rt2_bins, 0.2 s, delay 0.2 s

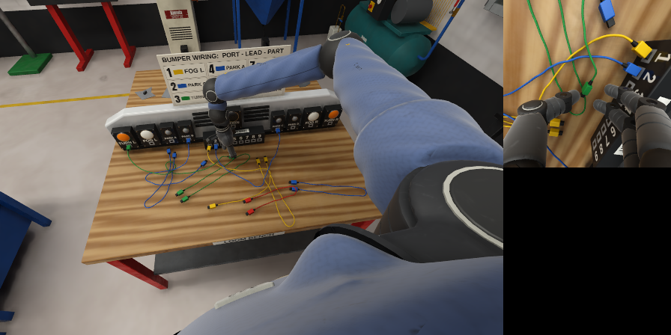R 803 -320 925, 7 -13 -99, 99 -9 8, 32, tips 0 -24 176, 15 39 179, -15 22 178. Base. Head -30 53. Camera 123 -46 1752, 52 -30 -80, -51 -86 0

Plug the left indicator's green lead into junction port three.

0 128 128 128 128 128 128 201 128 128 128 128 128 128 128 128 128 128 128 128 128 128
